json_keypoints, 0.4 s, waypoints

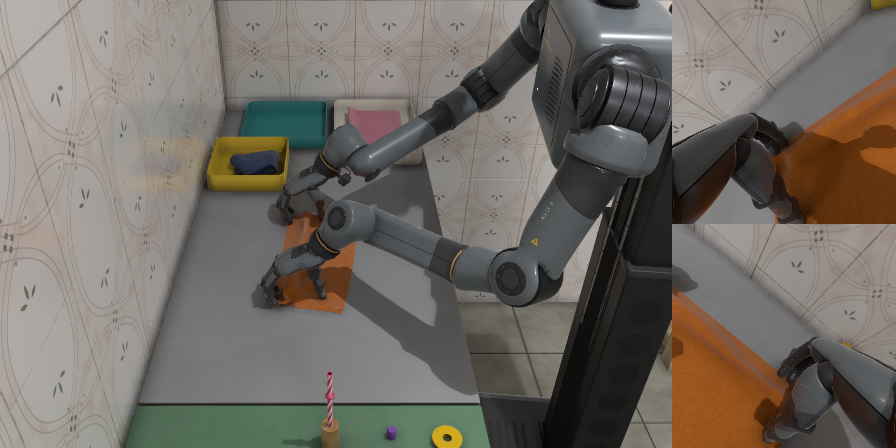R 597 -179 836, 2 0 -100, 100 9 2, 60, tips 13 -3 123, 26 73 125, 6 74 124, -15 73 121. L 573 84 835, 3 1 -100, -100 -9 -3, 79, tips 10 11 122, 27 -86 125, 6 -82 124, -16 -84 121. Base. Camera 380 1099 1734, 8 -81 -58, -99 -10 0
{"right": {"points": [594.4, -179.2, 956.1, 557.2, -182.8, 835.3, 636.7, -175.8, 837.0], "thumb": [12.8, -3.0, 123.3], "index": [25.9, 72.9, 124.6], "middle": [5.6, 73.7, 124.5], "ring": [-14.9, 73.0, 120.9]}, "left": {"points": [569.2, 83.6, 955.2, 523.8, 80.1, 833.7, 622.1, 88.8, 836.8], "thumb": [10.1, 11.3, 121.6], "index": [27.1, -85.6, 124.9], "middle": [5.6, -82.2, 123.6], "ring": [-15.9, -83.7, 121.3]}, "base": [0.0, 0.0, 0.000]}

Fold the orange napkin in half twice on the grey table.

{"right": {"points": [595.3, -179.6, 948.6, 557.5, -183.1, 828.0, 636.9, -176.1, 829.2], "thumb": [13.2, -2.2, 123.1], "index": [26.1, 73.7, 125.0], "middle": [5.6, 74.9, 125.7], "ring": [-15.2, 73.0, 120.8]}, "left": {"points": [570.8, 84.1, 947.5, 518.7, 79.9, 826.4, 628.0, 89.6, 828.8], "thumb": [10.4, 11.3, 121.6], "index": [28.3, -94.8, 124.9], "middle": [5.6, -98.0, 124.3], "ring": [-17.4, -98.7, 120.6]}}
